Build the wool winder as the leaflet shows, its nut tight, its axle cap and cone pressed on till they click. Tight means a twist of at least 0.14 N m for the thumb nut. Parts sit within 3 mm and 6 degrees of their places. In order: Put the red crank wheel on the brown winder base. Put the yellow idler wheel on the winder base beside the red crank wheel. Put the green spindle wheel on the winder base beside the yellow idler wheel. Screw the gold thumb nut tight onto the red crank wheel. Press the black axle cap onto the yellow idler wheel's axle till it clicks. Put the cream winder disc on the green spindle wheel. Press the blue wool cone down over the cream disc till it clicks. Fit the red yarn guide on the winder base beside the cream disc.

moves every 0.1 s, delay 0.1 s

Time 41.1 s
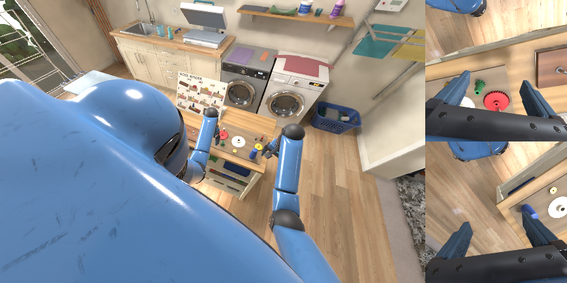C556 R576666333500600500432500573094e560632259 L499695386500600500432500573094e481649309

hold
B502503495
B509510483
L500500501 B517520467
R501502504 B523528454
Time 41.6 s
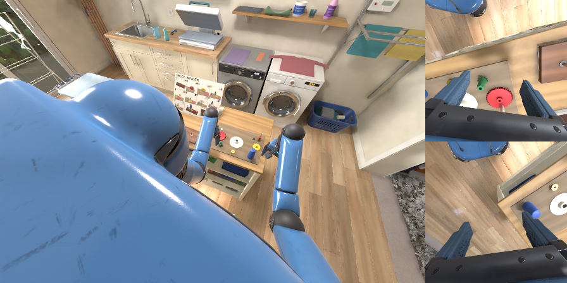C555 R577665334500600501432499573094e560633260 L499694387500600501432499573094e480649310

B527532447
B529532445
B527530448
B521525457
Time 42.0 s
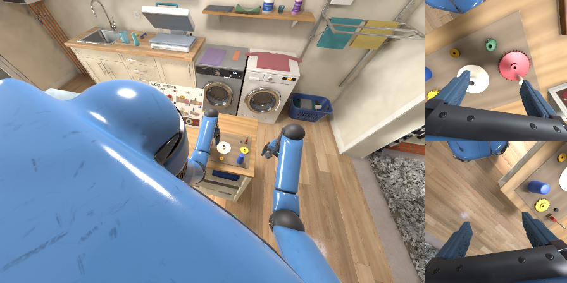C556 R577666332500600500432500573094e560632256 L499695385500600500432500573094e480649305

B514517471
B506507486
hold
hold
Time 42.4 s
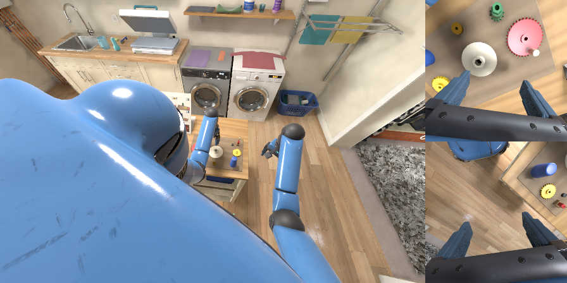C556 R576666332500600500432500573094e559632257 L498695386500600500432500573094e480649308

hold
hold
hold
hold
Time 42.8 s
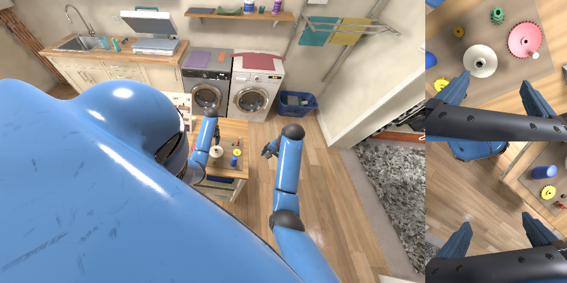C556 R577666333500600500432500573094e560632258 L499695386500600500432500573094e481649309

hold
hold
hold
L495501499500498500460
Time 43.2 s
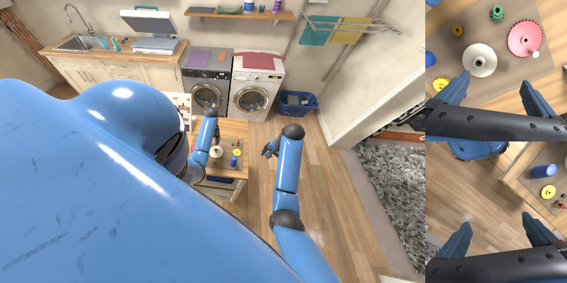C556 R576666333500600500432500573094e560632259 L499694386500600500432500573094e481649310

L489505499500496500460
L480509498500492500460
L472512497500488500500
L467515495500486500462
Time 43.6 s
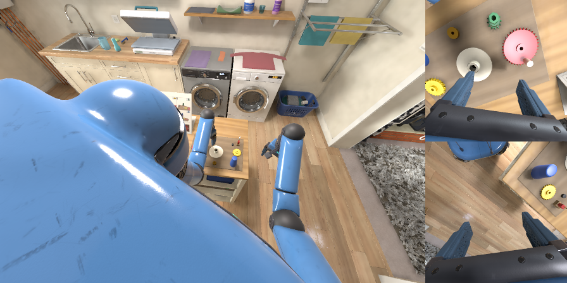C556 R576666332500600500432500573094e560632258 L492697385500600500425500566072e479650308

L465515495500486500500
L469513495500488500500
L475511497501490500500
L483508498500493501500
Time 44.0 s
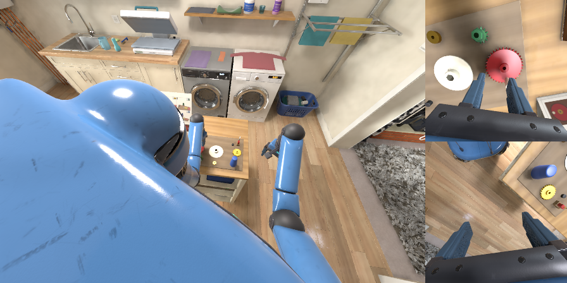C556 R577666333500600500432500573094e560632259 L478704384501600500414500550042e475651304

L491504499500496501500
L496501500500498500500
hold
hold
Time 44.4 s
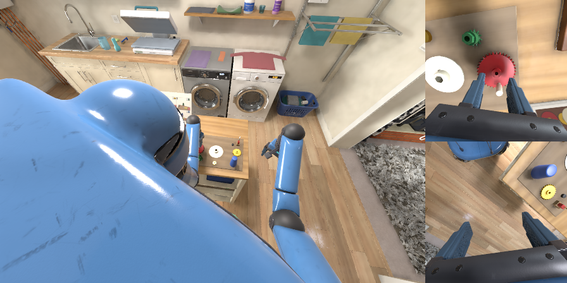C556 R576666333500600500432500573094e560632258 L474706383500600500411500545042e474651303

L500505500
L500512500
L500519500
L500523500
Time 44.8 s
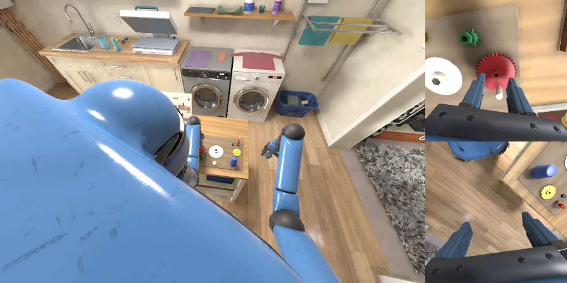C556 R576666333500600500432500573094e560632259 L474711383500600500411500545042e474651303

L500519500
L500511500
L500505499
hold
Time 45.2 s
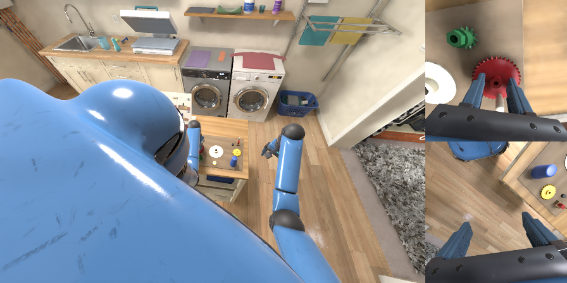C556 R576666333500600500432500573094e560632258 L474717383500600500411500545042e474651304

hold
L500499500500500500472
hold
hold
hold
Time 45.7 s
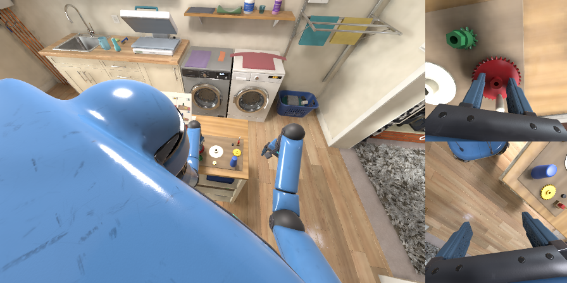C556 R576666333500600500432500573094e560632259 L474717383500600500411500545028e474651304

L500500500
hold
hold
L500500500500500500490
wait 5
L498493499
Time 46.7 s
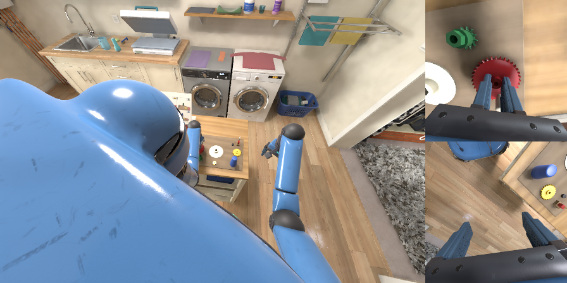C556 R576666333500600500432500573094e560632259 L474717383500600500411500545021e474651304

L493486498
L480483495
L467482492
L458483489
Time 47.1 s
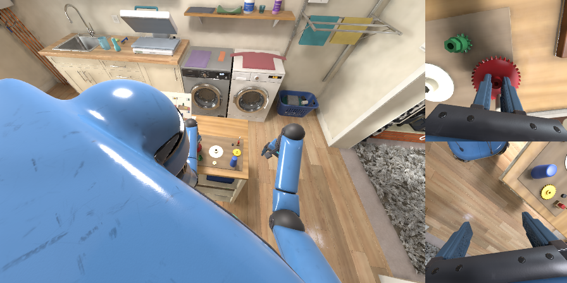C556 R576666332500600500432500573094e560632258 L465710381500600500411500545021e472652301

L452485487
L450487487
L450488488500501501500
L451490487
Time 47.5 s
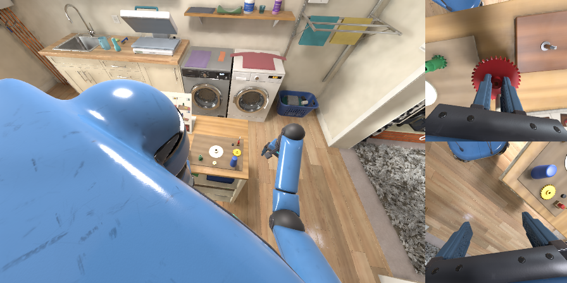C556 R577666333500600500432500573094e560632259 L447705376501600500411500546021e469652300

L452491487
L456494488
L463498491
L475500494
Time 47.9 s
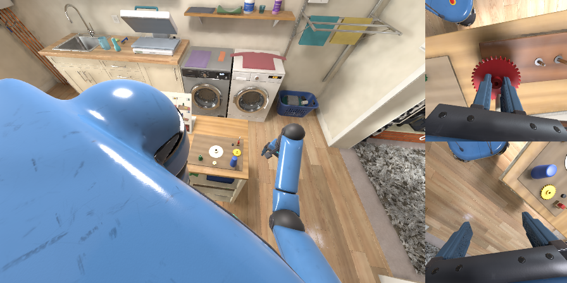C556 R577666333500600500432500573094e560632259 L425702370500600500411500546021e463651300

L487501497
L495501499
hold
hold
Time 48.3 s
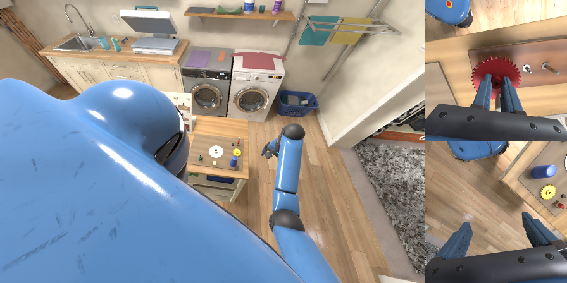C556 R576666333500600500432500573094e560632258 L421702369500600500411500546021e462651301

L500500499
hold
L501502500
L501504500
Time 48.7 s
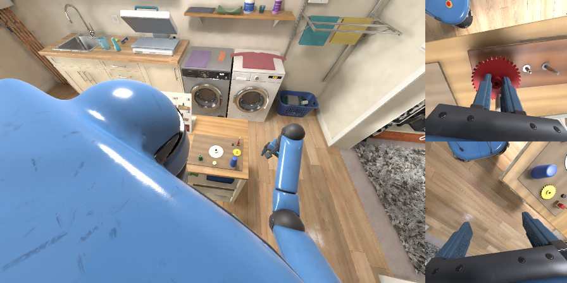C556 R577666333500600500432500573094e560632259 L421703369500600500411500546021e462651301

L501505500
L501505500501500500500
L501505499
L500505499
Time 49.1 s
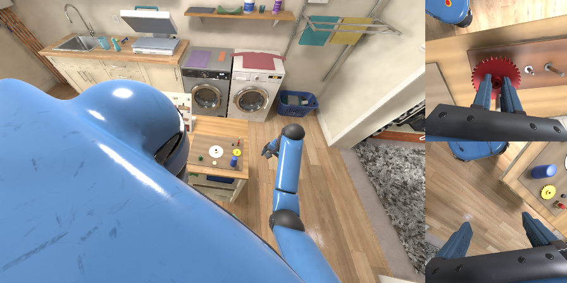C556 R576666333500600500432500573094e560632258 L421705369500600501411499546021e462651300

L500505500
L500505500
L500505500
L500505500
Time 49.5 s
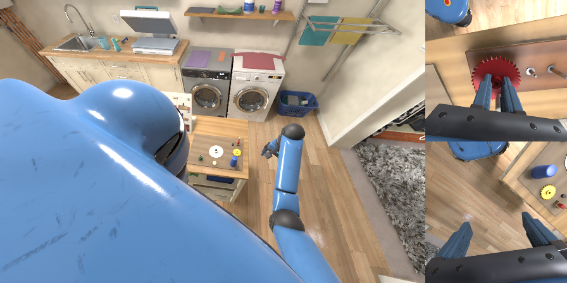C556 R577666333500600500432500573094e560632259 L422707369500600501411499546021e462651300

L500505500
L500505500
L500505499
L500505499
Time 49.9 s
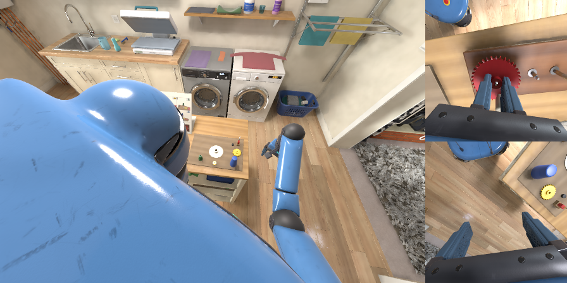C556 R576666333500600500432500573094e560632258 L421710369500600501411499546021e462651300

L500505500
L500505500
hold
L500501499
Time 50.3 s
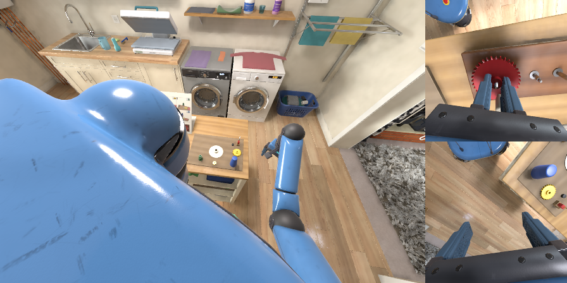C556 R576666333500600500432500573094e560632259 L421712369500600501411499546021e462651300

hold
hold
L500501500499500500515
L500500500
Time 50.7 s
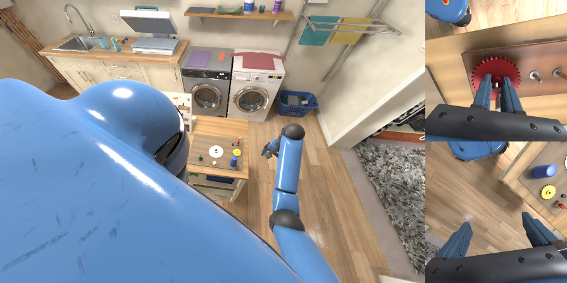C556 R576666333500600500432500573094e560632259 L421712369500600501411499546021e462651300

hold
hold
hold
hold
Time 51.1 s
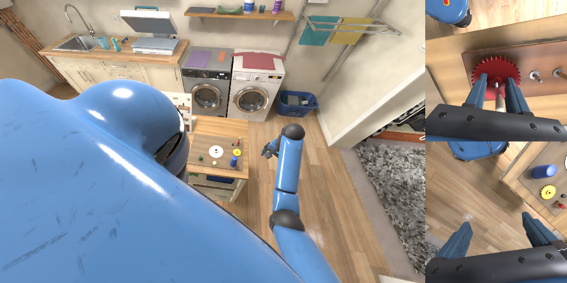C556 R576666333500600500432500573094e560632258 L421712369500600500411500546036e462651300

hold
L501492499
L503484500
L510476501
L519472501
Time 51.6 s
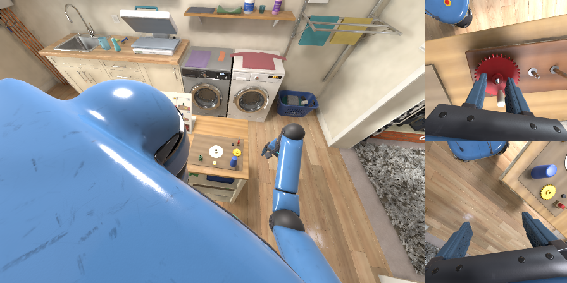C556 R577666333500600500432500573094e560632258 L424706369500600501411499546036e463651299

L532480501
L543491501
L550499501
L553502502
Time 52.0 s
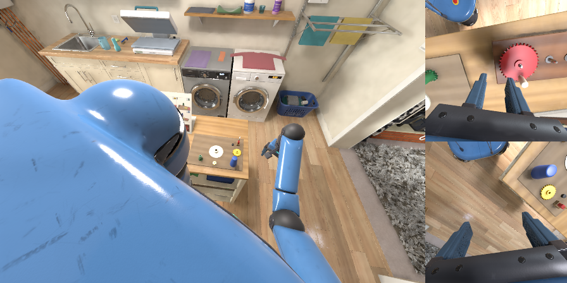C556 R576666333500600500432500573094e560632259 L441700370499600500411499546036e468653295

L553504502
L553505502
L552506502
L552506502
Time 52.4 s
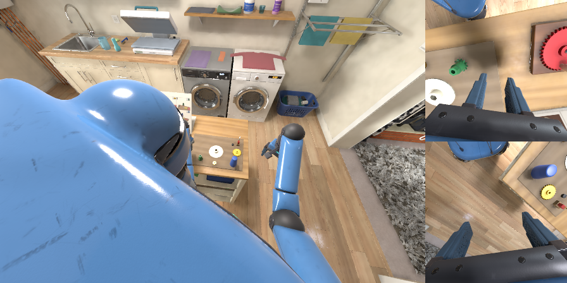C556 R576666333500600500432500573094e560632259 L465702371499600500411499546036e473653292

L553506502
L554507502
L554507502
L553508503
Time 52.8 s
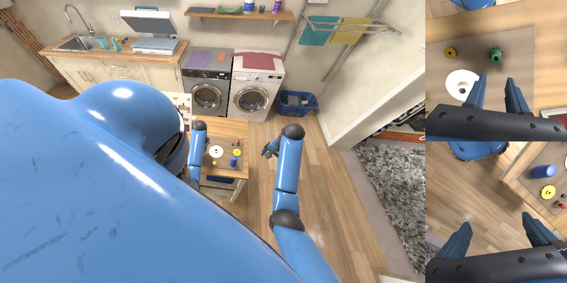C556 R576666333500600500432500573094e560632259 L489705372499600500411499546036e476653293

L553508503
L554507502
L554507502
L553507502
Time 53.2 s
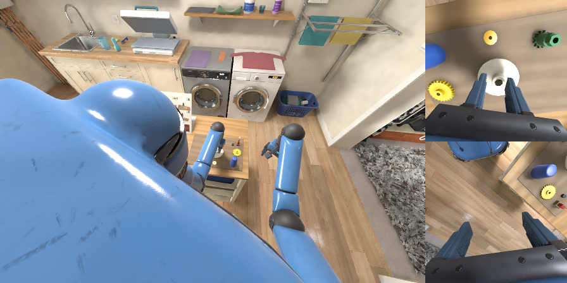C556 R576666333500600500432500573094e560632259 L513709373499600500411499546036e482652299

L553507502
L552507503
L547506502
L539505502
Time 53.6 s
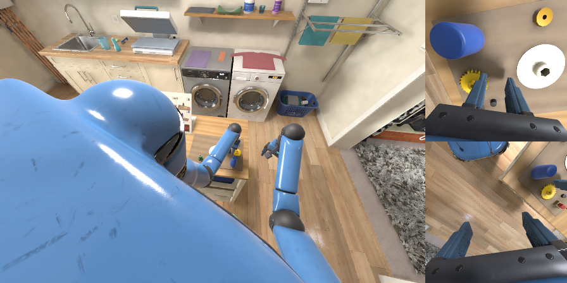C556 R576666333500600500432500573094e560632259 L533712374499600500411499546036e489649305

L527503502
L516502501
L508501500
hold
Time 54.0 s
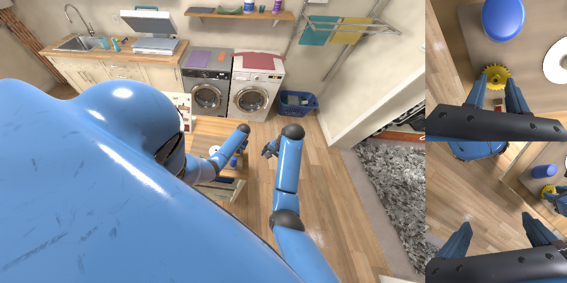C556 R576666333500600500432500573094e560632258 L543713374499600500411499546036e496646310

hold
hold
L499504501
L499508501
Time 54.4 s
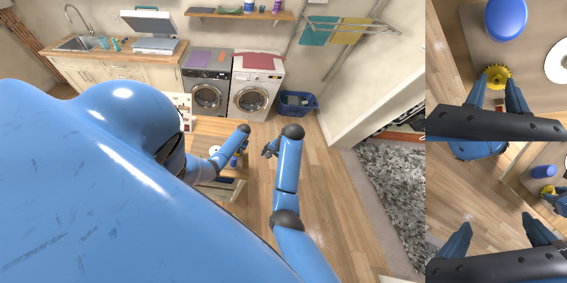C556 R576666333500600500432500573094e560632259 L544713374500600500411499546036e496646310

L500508501
L500506500
L500504500
hold
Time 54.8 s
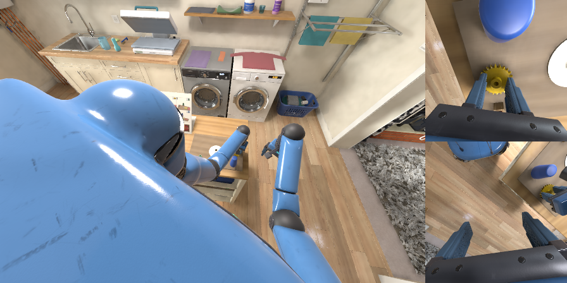C556 R576666333500600500432500573094e560632258 L543717375500600500411500546036e497646311

hold
L500499500500500500476
hold
hold
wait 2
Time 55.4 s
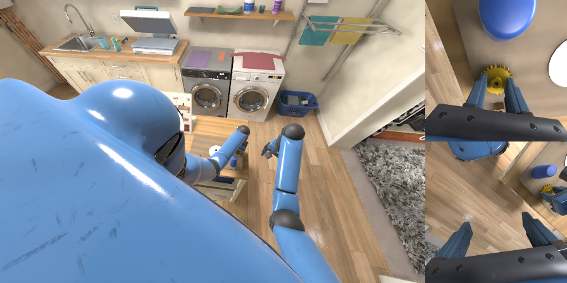C556 R576666333500600500432500573094e560632259 L543717375500600500411500546027e497646311

hold
hold
L500500499500500500492
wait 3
L498493500
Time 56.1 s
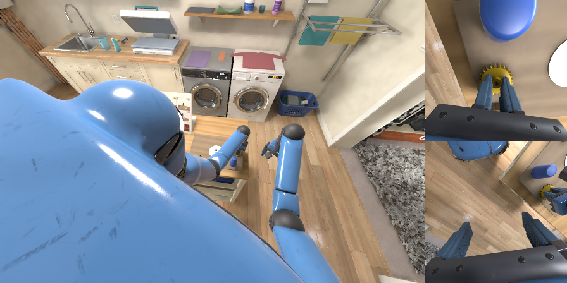C556 R576666333500600500432500573094e560632259 L543717375500600501411499546018e497646311

L493486500
L479484500
L464486499
L453488499500499500500
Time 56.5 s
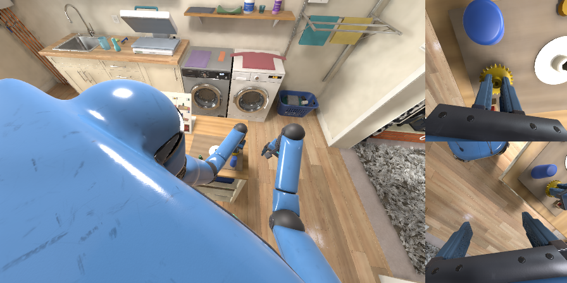C556 R576666332500600500432500573094e560632258 L537711375500600501411500546018e493647309

L447490500
L446492500500499500500
L447493499
L447492499500499501500
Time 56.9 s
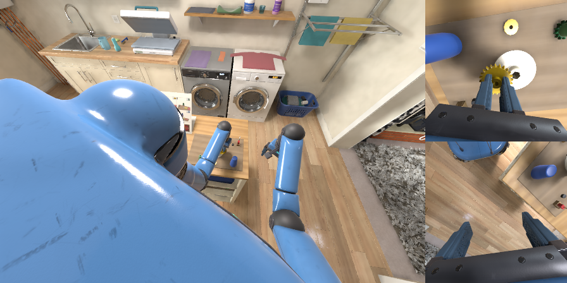C556 R577666333500600500432500573094e560632259 L514707374501600501411501545018e484651301

L447491500
L448492500500499501500
L447493500
L446493500500499501500
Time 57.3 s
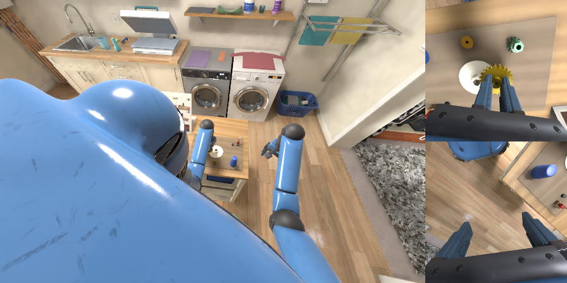C556 R576666333500600500432500573094e560632259 L490704374501600501410500544018e477653296

L445493500
L446494501500499501500
L446495501499498501500
L446495501
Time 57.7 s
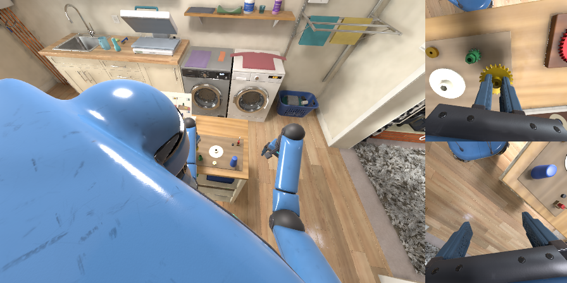C556 R576666333500600500432500573094e560632259 L463700374500600500409500542018e472653295

L446495500500499501500
L446495500
L446495500500499501500
L446496500
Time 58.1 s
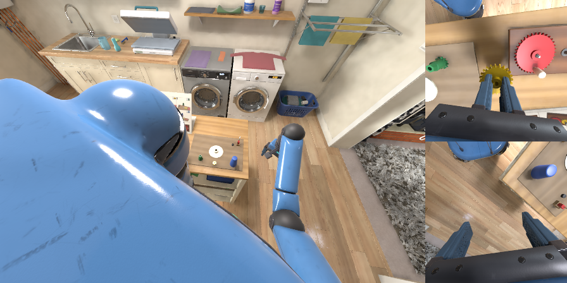C556 R576666333500600500432500573094e560632259 L439698373500600500409500540018e467652299

L445497500500499500500
L445499500
L446502500500499501500
L453508500
